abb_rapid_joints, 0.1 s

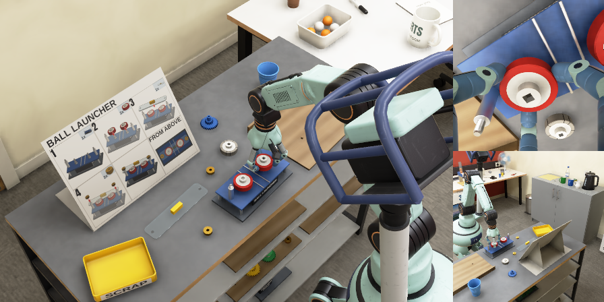R joints 20 13 110 6 47 -41, 397 -148 81, 0 0 -100, 95 30 0, 49, tips 0 -33 146, 29 17 146, -28 17 146. Torso joints 149. Base. Camera -67 864 1367, 34 -58 -75, -87 -49 -2
MoveAbsJ [20.3,12.8,110.1,5.6,46.8,-41.2], vmax, fine, tool0;
g_MoveTo 49.5;
Set_thumb [0.0,-32.5,146.0];
Set_index [28.8,16.7,145.8];
Set_middle [-27.9,16.5,146.0];
Set_torso [149.4];
Set_base [0.0,0.0,0.0];

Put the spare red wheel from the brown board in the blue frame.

MoveAbsJ [20.2,13.2,110.4,5.6,46.1,-41.3], vmax, fine, tool0;
g_MoveTo 34.8;
Set_thumb [0.0,-16.7,141.0];
Set_index [8.9,5.4,138.0];
Set_middle [-8.3,5.2,137.9];
Set_base [-0.1,-0.1,0.0];
